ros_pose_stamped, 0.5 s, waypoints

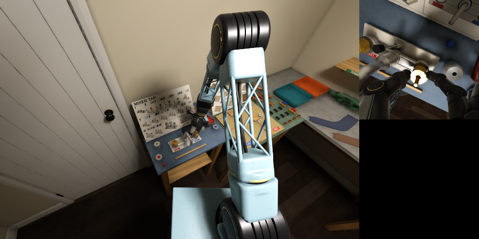R 592 100 64, -11 10 -99, 74 -65 -15, 32, tips 0 -29 176, 30 125 156, 0 26 179, -30 124 157. Base. Camera 17 205 907, 64 1 -77, 1 -100 0
pose: {position: {x: 0.5924, y: 0.0998, z: 0.0640}, orientation: {x: -0.908, y: -0.411, z: 0.030, w: 0.070}}
gripper: {position: 0.0321}
thumb: {thumb_x: 0.0000, thumb_y: -0.0292, thumb_z: 0.1759}
index: {index_x: 0.0303, index_y: 0.1252, index_z: 0.1563}
middle: {middle_x: 0.0000, middle_y: 0.0262, middle_z: 0.1793}
ring: {ring_x: -0.0303, ring_y: 0.1243, ring_z: 0.1572}
base: {forward: 0.0000, left: 0.0000, turn_left: 0.000}

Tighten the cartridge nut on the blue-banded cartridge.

pose: {position: {x: 0.5902, y: 0.0998, z: 0.0644}, orientation: {x: -0.995, y: 0.073, z: -0.001, w: 0.062}}
gripper: {position: 0.0172}
thumb: {thumb_x: 0.0000, thumb_y: -0.0205, thumb_z: 0.1732}
index: {index_x: 0.0303, index_y: 0.1258, index_z: 0.1565}
middle: {middle_x: 0.0000, middle_y: 0.0164, middle_z: 0.1771}
ring: {ring_x: -0.0303, ring_y: 0.1244, ring_z: 0.1575}
